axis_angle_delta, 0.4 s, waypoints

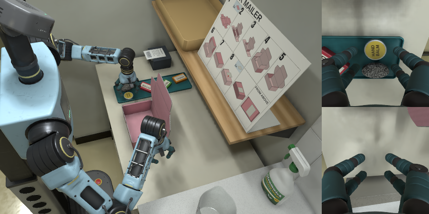R 420 -158 937, 18 1 -98, 98 7 18, 34, tips 18 -25 131, 19 25 131, -19 25 131, -19 -25 131. L 397 290 856, -1 0 -100, -100 0 1, 61, tips 19 39 131, 19 -39 131, -19 -38 131, -19 39 131. Base. Camera 201 -649 1906, 24 58 -78, 95 -32 6

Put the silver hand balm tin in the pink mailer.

right position: 0.0 0.0 0.0; gripper: 3.5; thumb: 0.0 0.0 0.0; index: 0.0 0.1 0.0; middle: 0.0 0.1 0.0; ring: 0.0 0.0 0.0
left position: 0.1 0.0 -3.4; rotation: -0.02 -1.00 0.03 0.5; gripper: 6.1; thumb: 0.0 0.0 0.0; index: 0.0 0.0 0.0; middle: 0.0 0.0 0.0; ring: 0.0 0.0 0.0
base: 0.0 0.0 0.0
